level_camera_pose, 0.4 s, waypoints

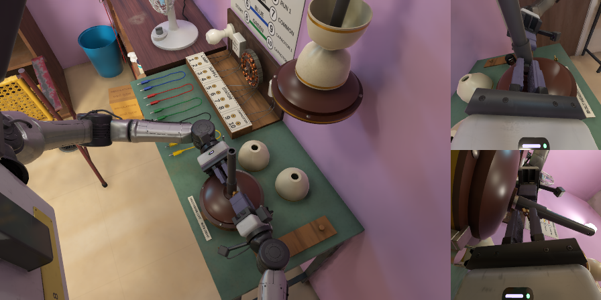R 25 756 352, -42 8 90, -52 -84 -17, 16. L -7 758 418, 43 1 -90, -83 40 -39, 12. Base. Camera 866, -1 83 56, 100 2 0
R506689338458508590448416483016 L498690355543501410417540461012 B500500500

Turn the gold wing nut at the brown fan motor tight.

R506689337458508590410485459016 L498690354542500409409501458000
